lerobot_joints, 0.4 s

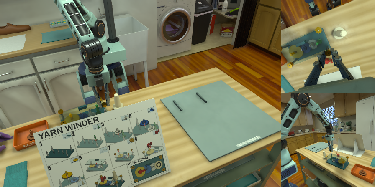R joints 46 36 45 106 -32 52 -161, 495 -95 117, 0 0 -100, 8 100 0, 23. Torso joints 380. Base. Camera 1270 -192 740, -74 28 -61, 39 92 -6
{"j1.pos": 46.1, "j2.pos": 36.1, "j3.pos": 45.1, "j4.pos": 105.8, "j5.pos": -31.9, "j6.pos": 51.9, "j7.pos": -161.0, "grip.pos": 17, "t1.pos": 380.3, "forward.pos": 0.0, "left.pos": 0.0, "turn_left.pos": 0.0}

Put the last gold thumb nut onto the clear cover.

{"j1.pos": 46.7, "j2.pos": 37.1, "j3.pos": 45.5, "j4.pos": 106.2, "j5.pos": -33.5, "j6.pos": 51.1, "j7.pos": -164.9, "grip.pos": 10, "t1.pos": 380.3, "forward.pos": -0.1, "left.pos": 0.1, "turn_left.pos": 0.0}
